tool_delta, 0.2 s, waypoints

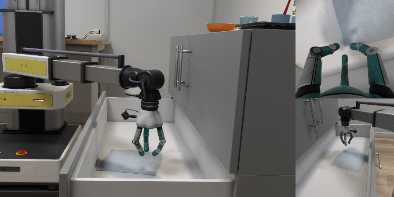R 15 371 990, 0 100 0, 78 0 63, 32, tips 0 -24 147, 21 12 146, -21 12 146. Camera 765, 1 19 98, 100 -4 0

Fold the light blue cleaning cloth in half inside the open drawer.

R500501549500500500501t500501499i499499500m500500500
